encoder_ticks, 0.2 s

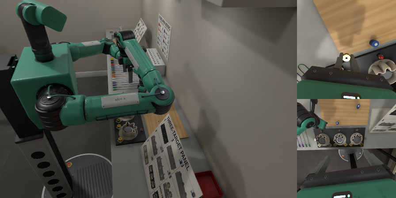R joints 90 12 -68 111 -81 111 -79, 423 30 367, 0 0 -100, 0 -100 0, 110. L joints 77 40 -98 98 77 -75 20, 580 190 50, 0 0 -100, -65 -76 0, 22. Torso joints 688. Base. Camera 215 -825 900, 29 73 -62, 94 -34 3
3075,2180,1279,3313,1122,3310,1152,110,2923,2499,933,3159,2928,1192,2270,22,688,0,0,2048

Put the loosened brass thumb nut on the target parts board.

3074,2180,1280,3313,1122,3310,1152,110,2911,2495,927,3154,2913,1203,2254,0,688,0,0,2048
